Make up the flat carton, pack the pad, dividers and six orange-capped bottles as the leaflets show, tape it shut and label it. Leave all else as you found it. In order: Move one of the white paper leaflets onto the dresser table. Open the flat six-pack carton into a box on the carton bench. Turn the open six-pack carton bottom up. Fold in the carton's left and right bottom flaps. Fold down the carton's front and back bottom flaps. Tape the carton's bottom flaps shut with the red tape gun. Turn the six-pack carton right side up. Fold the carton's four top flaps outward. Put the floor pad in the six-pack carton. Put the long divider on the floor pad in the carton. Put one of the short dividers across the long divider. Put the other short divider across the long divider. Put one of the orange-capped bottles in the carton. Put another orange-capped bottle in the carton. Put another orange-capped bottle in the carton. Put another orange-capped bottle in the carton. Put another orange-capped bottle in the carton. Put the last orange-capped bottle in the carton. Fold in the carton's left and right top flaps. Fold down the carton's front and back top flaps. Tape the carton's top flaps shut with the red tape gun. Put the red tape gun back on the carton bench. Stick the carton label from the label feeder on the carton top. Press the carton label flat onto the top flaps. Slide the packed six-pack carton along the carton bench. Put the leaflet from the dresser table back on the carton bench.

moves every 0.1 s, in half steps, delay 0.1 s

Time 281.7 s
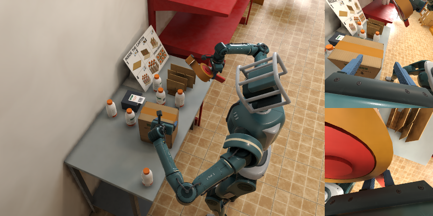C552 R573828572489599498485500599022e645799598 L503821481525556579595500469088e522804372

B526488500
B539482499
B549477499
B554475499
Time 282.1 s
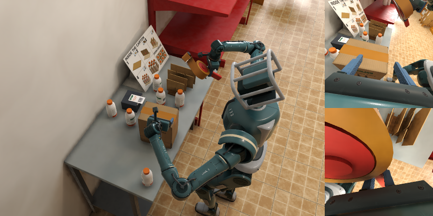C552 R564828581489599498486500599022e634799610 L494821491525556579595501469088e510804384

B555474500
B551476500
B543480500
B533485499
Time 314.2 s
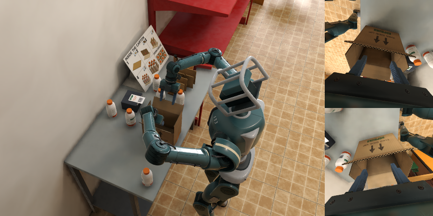C552 R501834526482590461592501461066e573800587 L487835491517590540408500539066e491762399

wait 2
R509498481502500499460 L493498518498500501460
R517496464504500498460 L485496537498500501460
R520494456504500498460 L482496545496500502460
R520494456504500498460 L481496543496500502460
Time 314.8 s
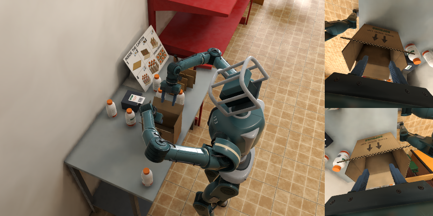C552 R504834521483591463592501461048e571799586 L485835496517591539408500539051e490762406

R520494455502500499460 L480494544496500502460
R521494454502500499465 L478492544496500502463
R520494455504500498500 L479492546
R519494453 L480496545499500503500
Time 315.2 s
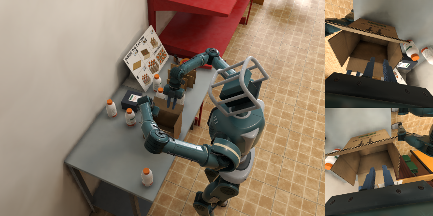C552 R508832512484592464592501461012e567797584 L481833505516592536408501539015e490764416

R514502457 L483504542
R512510462 L488508538
R510512463 L490510537500498500500
R508514464e489438490 L491512534
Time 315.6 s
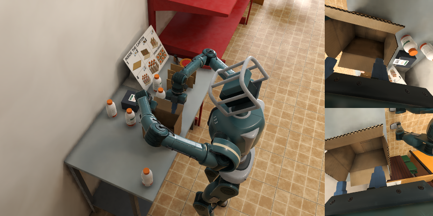C552 R511833504484592465592502461000e563797582 L478834513515592535408500539000e490766423

R508524477e499420494 L492522523
R506528493e507442497 L493530509
R511522495e507452495 L489524505
R515508494e509434490 L485508506
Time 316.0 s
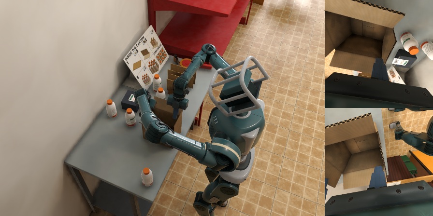C552 R513838499484592465592501461000e562784580 L476839518515592535408500539000e489770429

R517498493e510428487 L485498506
R519498494e511436484 L485502506
R518500492e509442481 L483502507
R518504492e507450480 L483506505
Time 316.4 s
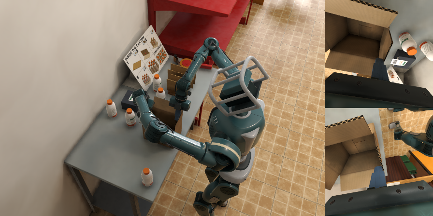C552 R516839497484592465592502461000e565770577 L473839519515592535408500539000e489772431

R518506492e504456479 L481508506
R517508493e504460479 L481508506
R517510493e501462478 L481512506
R517512493e501466478 L483514505
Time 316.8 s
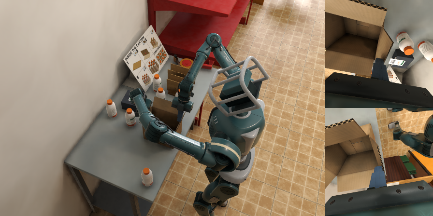C552 R519839496483592465592502461000e566761573 L469840521515592536408500539000e489775433

R517516493e499468477 L485516504
R515518496e497472477 L486518504
R514518496e494474476 L488520503
R512518497e493476475 L488522503
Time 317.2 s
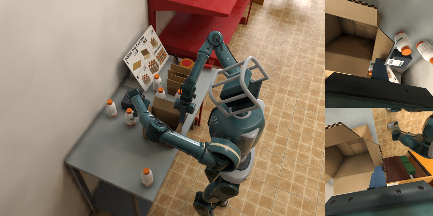C552 R522842495483592465592502461000e566754568 L467842522515592536408500539000e489777435

R512518497e493480475 L488522503
R510518498e493480475 L489522505
R507518497e491482473 L491522504
R507518497e490484472 L493522503
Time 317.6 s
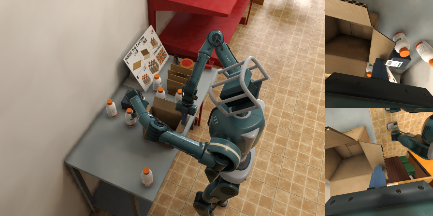C552 R525845494484592465592502461000e565749563 L464845523515592536408500539000e489780437

R506520498e488484472 L493522503
R506520498e488484472 L494524501
R504520498e487486471 L496524500
R504516498 L498520501
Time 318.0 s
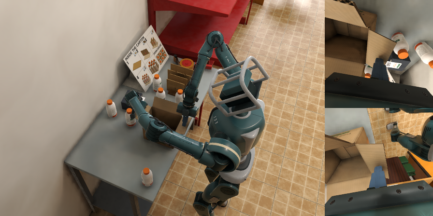C552 R526848493484592465592501461000e563746558 L463849524515592536408499538000e489783439

R498498501e502490488 L502502499
R493480503 L506482498
R489470505 L510470493
R487470506 L512466493
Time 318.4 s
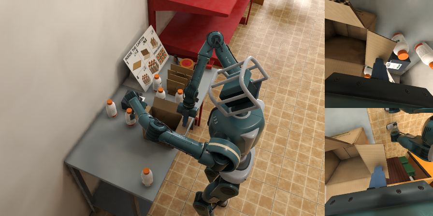C552 R525846494484592465592501461000e565745559 L463847523515592536408500539000e489781438

R482470508 L517466493
R478466509 L523466492
R474456511 L524458490
R474452511 L524452490
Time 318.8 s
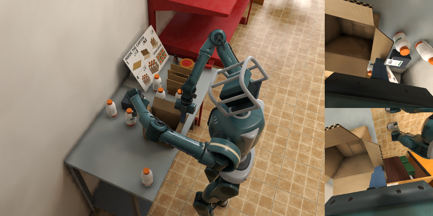C552 R522840495484592465592502461000e568747563 L466841522515592536408500538000e489776435

R483468507 L517468493
R493486503 L507488497
hold
hold
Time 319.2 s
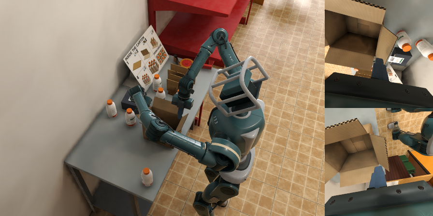C552 R519833497484592465592501461000e570748566 L470834520515592536408500539000e490771432

hold
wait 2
L501500502
hold
hold
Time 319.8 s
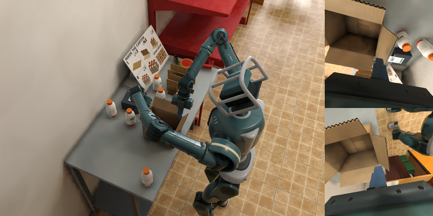C552 R519833497484592465592501461000e570748566 L470834521515592536408500539000e490771432

hold
R503488523504486498514 L497490484496512502514
R505476546507474497509e524518531 L495480467493524505508
R507470556510470498500 L492476462493530505500
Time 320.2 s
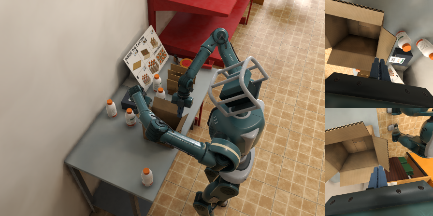C552 R519831501488593466595501470008e573750569 L469832517516593532411500546012e490770431

R508468553510468498503 L493478459493530505497
R506468554510468498500 L493476457493530505500
R504472555510468498505 L493474459493530503503
R506490559510468498500 L493474459493530503500
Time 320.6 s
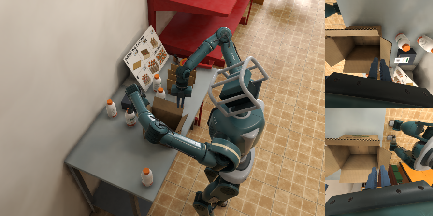C552 R520824513496596471600502493013e578753575 L468827509519595524424499565011e490769428

R507508562509468501500 L493476457492530506503
R511520565508468503500 L494488450494532507500
R512520569507468506505e526522526 L493498444497532508500
R511522567508468503500 L493500438499532507500
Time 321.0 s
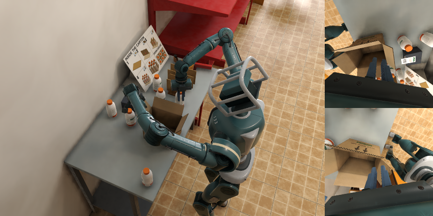C552 R522827526501597476599504517018e583759580 L467824498519597516440499580014e489767422

R510522568508468503500 L493500433497534508505
R510524568508468503500 L494502435497534508500
R510522570507468506504e527538523 L495502437499534509500
R511522567506468504500e526546526 L493502438499534509500
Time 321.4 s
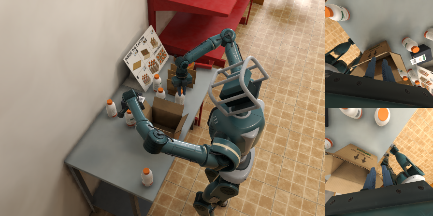C552 R524832541503598482592505540022e588765585 L466825484516598510462497593019e489766411

R511518565508468503500 L491502434497534508505
R511518565508468503500 L490502437497534508500
R510520568509468505504 L490502437499534507500
R510520568509470505500 L493502438499534507500
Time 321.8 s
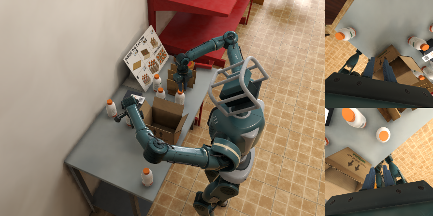C552 R526835553504599486581505558026e592771588 L464825472513599506484496599024e489766402

R510522568508470503500 L495500437497532508505e511498450
R509522566508468503500e524534511 L495500437497532508500
R511522565506468504505 L495500437499534507500
R509520566506468504500 L495502437499534507500
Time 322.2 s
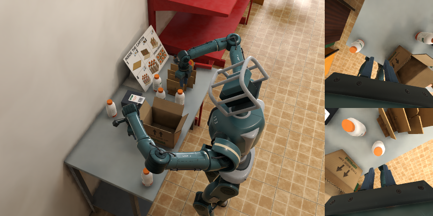C552 R529841569503600493563504577031e600779591 L463825457507600502512497599029e492767388

R507518567508468503500 L493502438497534508504
R507518567509468505500 L493502438497534508500e518504451
R508516564509470505500 L493502442499532507500
R507510541505482502500 L496500465500520504500
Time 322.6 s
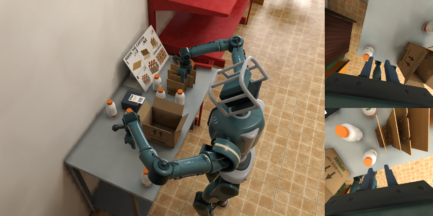C552 R531844583500600498544501590031e604782592 L462826444502600500536500593033e496769378

R502504514502494499505
hold
R500500500500500500500
R502500499500500500497
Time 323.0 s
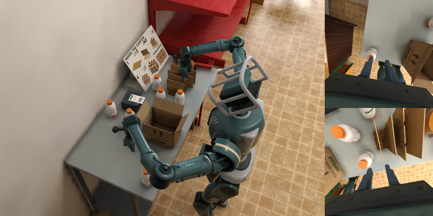C552 R531845585501600499541500591036e605783593 L461826442501600499539500592033e496769376

hold
hold
hold
B501498500
B503494500
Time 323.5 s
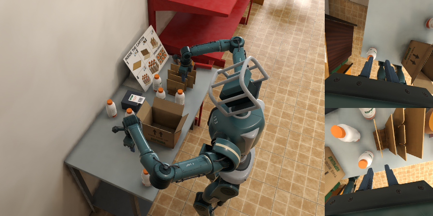C552 R531845585501600499541500591033e605783593 L461826442501600499539500592033e496769377

L500500500 B505488500
R499500503 B507482500
B510476501
B512471501
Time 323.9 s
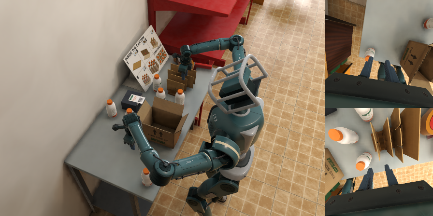C552 R531844591501600499541500591033e605783600 L461826448501600499539500592033e496769384

B514467501
B514466501
B515465501
B515464501
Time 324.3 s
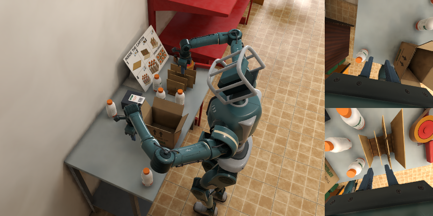C552 R530845606501600499541501591033e604783616 L461826463501600499539500592033e497769399

B514465501
B513468501
B512472500
B510477500
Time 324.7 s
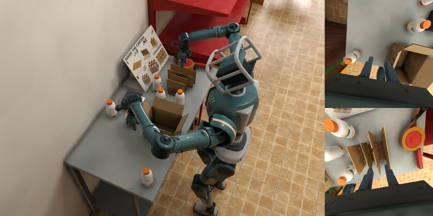C552 R530845621501600499541501591033e604783631 L462826478501600499538500592033e497769414

B507482500
B505487501
B503493500
hold
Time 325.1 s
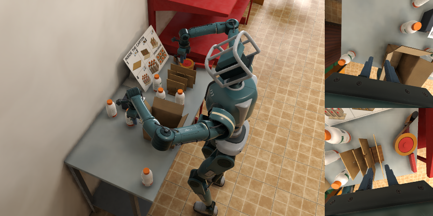C552 R530845629501600499541501591033e604783637 L462826486501600499538500592033e497769420

hold
hold
hold
hold
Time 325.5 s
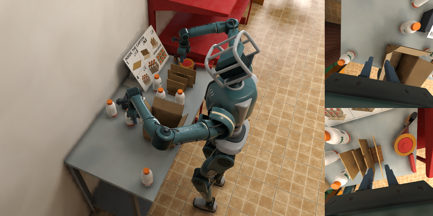C552 R530844629501600499541500591033e604783637 L461826486501600499538500592033e497769420

R500518500500500500497
R502534499498500501494
R503542501
R503540503499500503497
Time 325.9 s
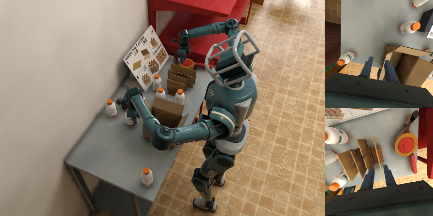C552 R530849629501600498541501591027e604785638 L461826486501600499538500592033e497769420

R503540501499502503500
R504540498
R504538498498500501500
R502534499
